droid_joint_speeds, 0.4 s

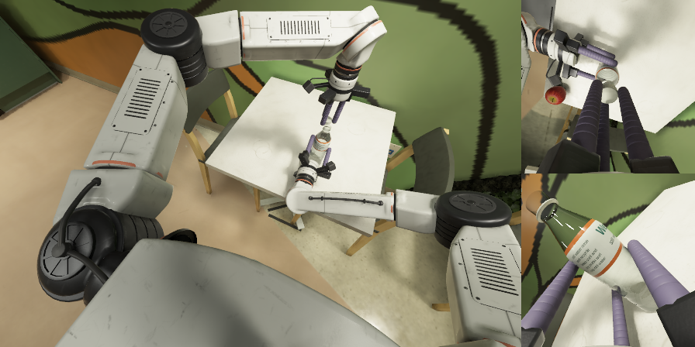R joints 74 13 60 99 -60 113 82, 657 53 819, 100 7 1, 7 -100 0, 82. L joints 104 24 81 82 69 107 152, 654 50 965, 0 0 -100, 78 62 0, 29. Torso joints 680. Camera 118 30 1423, 47 23 -85, 44 -90 0

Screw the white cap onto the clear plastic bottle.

[0.00, 0.00, 0.00, 0.00, 0.00, 0.00, 0.00, 0.31, -0.02, -0.06, 0.01, -0.07, 0.00, 0.00, 0.07, 1.00, 0.000]
